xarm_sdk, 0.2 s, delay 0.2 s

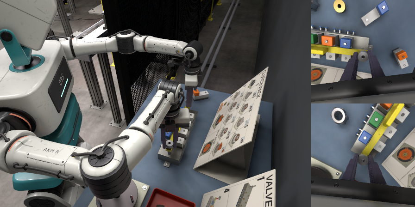R 492 -113 952, 0 0 -100, 100 -8 0, 28. L 612 113 952, 0 0 -100, 21 98 0, 28. Base. Camera 422 -597 1606, 4 74 -67, 99 -9 -4
right.set_servo_cartesian([491.5, -113.0, 951.9, 180.0, 0.0, 85.4])
right.set_gripper_position(189)
left.set_servo_cartesian([612.2, 112.8, 952.3, 179.9, -0.1, 168.0])
left.set_gripper_position(189)
base.move(0.0, 0.0, 0.0)

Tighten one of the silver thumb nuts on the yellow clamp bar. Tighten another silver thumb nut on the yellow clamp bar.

right.set_servo_cartesian([491.6, -113.1, 952.1, 180.0, 0.0, 85.6])
right.set_gripper_position(288)
left.set_servo_cartesian([613.2, 112.6, 952.3, 179.9, -0.1, 167.9])
left.set_gripper_position(288)
base.move(-0.1, 0.0, 0.0)
